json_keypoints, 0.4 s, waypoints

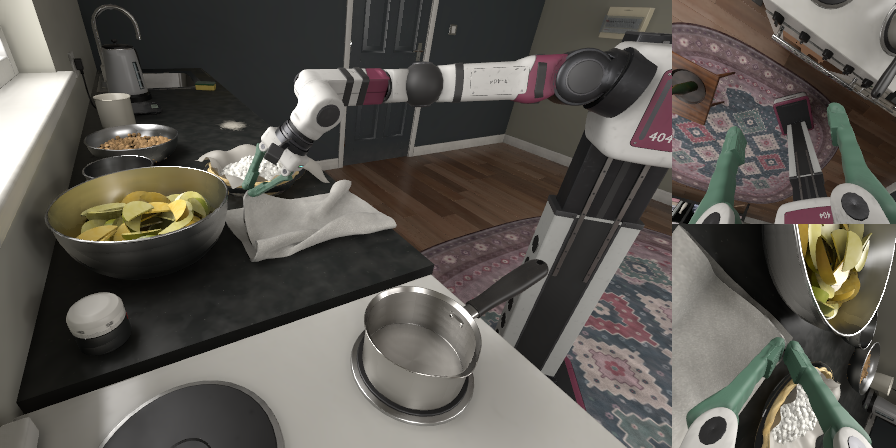R 345 -773 87, 20 -60 -78, -25 -80 55, 2. L 527 -21 306, 0 0 -100, 0 -100 0, 100. Camera 906 -442 398, -82 -23 -52, -30 95 5
{"right": {"points": [321.0, -701.1, 179.8, 347.5, -764.4, 80.8, 342.0, -781.7, 92.7]}, "left": {"points": [527.2, -20.7, 425.8, 527.3, -80.7, 305.8, 527.3, 39.3, 305.8]}}

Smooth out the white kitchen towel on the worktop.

{"right": {"points": [304.9, -731.3, 145.7, 330.5, -806.5, 55.3, 325.7, -821.0, 68.2]}, "left": {"points": [527.3, -20.6, 425.7, 527.3, -80.5, 305.7, 527.3, 39.5, 305.8]}}
